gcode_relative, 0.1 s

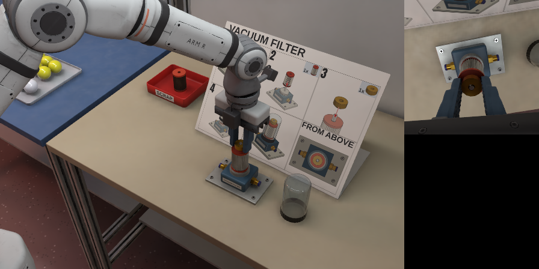R 499 -449 127, 0 0 -100, -41 -91 0, 26. Base. Camera -204 -594 799, 71 24 -67, 29 -96 -3

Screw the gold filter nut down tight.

G91 G1 X0.0 Y0.0 Z0.0 A0.0 B0.0 C0.0 S65.7
